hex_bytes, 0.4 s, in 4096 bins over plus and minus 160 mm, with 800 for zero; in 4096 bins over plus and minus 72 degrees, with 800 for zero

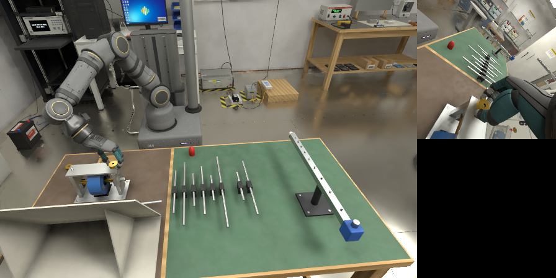R -318 504 555, 0 100 0, 98 -1 -20, 20, tips 12 23 104, 19 55 105, 3 56 105. Base. Camera 637, -1 60 80, 100 2 0

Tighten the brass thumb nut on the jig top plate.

80081C80580C807D04EC07F778482980384081C808829808800800800
